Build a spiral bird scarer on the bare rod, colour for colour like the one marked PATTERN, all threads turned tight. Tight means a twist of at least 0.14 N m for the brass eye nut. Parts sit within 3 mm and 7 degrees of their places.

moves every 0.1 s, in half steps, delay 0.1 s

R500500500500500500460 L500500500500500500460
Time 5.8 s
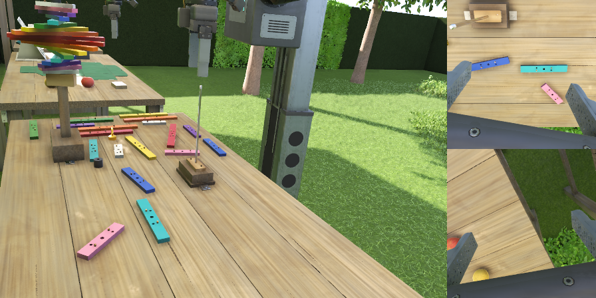C521 R382535655500600500524500403110e429447691 L487531445500600500524500403110e544437440

R502500500500498500460 L500500500500502500460
R504500500500492500460 L500500502500508500460
R510500498500482498460 L502500504500518498460
R514500498502472498460 L502500506500528496463
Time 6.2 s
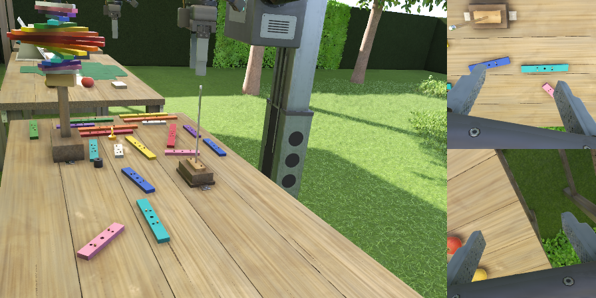C521 R383535655500600500529500404075e429447692 L487531446500600500518500402064e543437440

R522502496502460496467 L502498508500540496500
R526504496502450494500 L502500512500550496500
R532506494504440494500 L502500512500560494500
R534506494504434494500e502484492 L502498512498566492500
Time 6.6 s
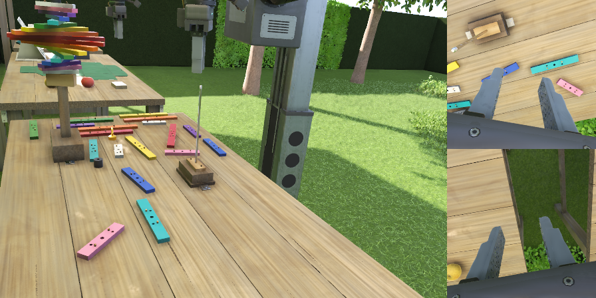C521 R388536654503600502559500419042e429446691 L488531448504600499485500401042e540434441

R536508494504430496500e502482490 L502498512498570492500
R534510494506428496500 L502498512498572494500
R534512494506428496500 L502500514496572494500
R534512494506430496500 L502498512496570494500
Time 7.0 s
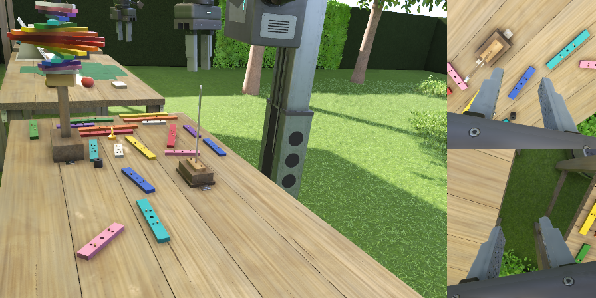C521 R395538653504600508590500457042e429443689 L488531450507600494440500420042e535430444

R534514494506430498500e496508498 L500500512494570494500
R532516496508430498500e496510500 L500500512494570496500
R530516496508430500500e498504496 L498500510494570498500
R530516494508430500500 L496498508494570498500
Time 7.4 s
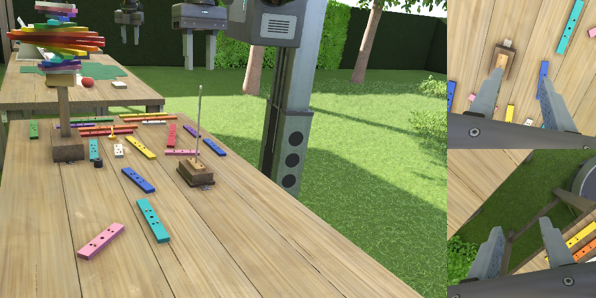C521 R401541652499599514600500505042e429444689 L488531452506599487409500458042e532428445

R530514492506428500500 L494498506492572498500
R528516492506430502500 L492500502492572498500
R528518494506428504500 L488500500492572500500
R526520494506430504500 L484500498494570500500
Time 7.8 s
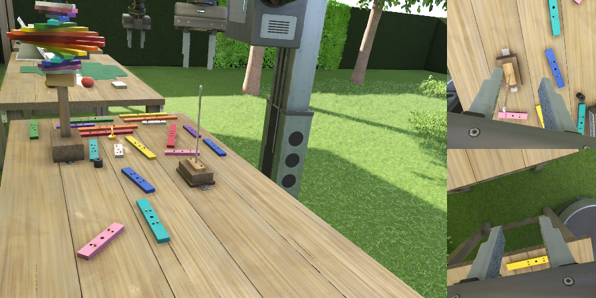C521 R407545650490598516585500552042e429444688 L486531453499598480400500507042e533427446

R526520492506430504500e496522514 L482500496494570502500
R526520490506430506500 L480500492494570502500
R524520490504430506500 L480500492492570504500
R522520490504430506500 L482500494492572504500
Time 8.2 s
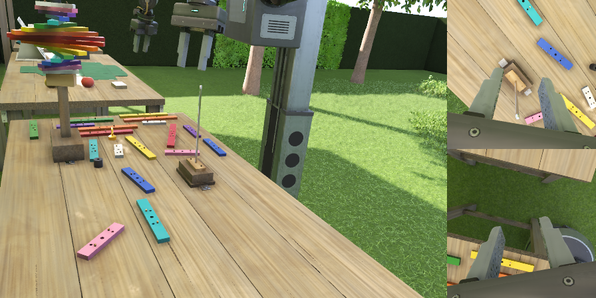C521 R412549649479597512550500587042e428448690 L482531452487597480415500553042e538431443

R518520490502430506500 L486502498494572506500
R516522490500430506500e508546542 L488502502496572506500
R514522488500430508500e512554552 L494502506496570506500
R512524490500428508500e518550554 L496500512496570506500
